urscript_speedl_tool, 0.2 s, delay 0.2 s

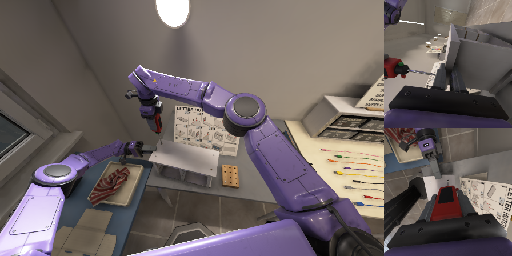R -168 423 409, -2 100 1, 13 -1 99, 46. L -202 595 375, 100 0 -6, 0 100 0, 16. Base. Head -10 48. Camera 759, 0 74 67, 100 0 0

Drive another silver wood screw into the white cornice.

speedl(in_tool([0.002, 0.000, 0.008, 0.00, 0.00, 0.00]), a=5) # right
rq_move(157) # right
speedl(in_tool([0.000, 0.000, 0.000, 0.00, 0.00, 0.00]), a=5) # left
rq_move(255) # left
set_base([0.000, 0.000, 0.00])
set_head([0.00, 0.00])
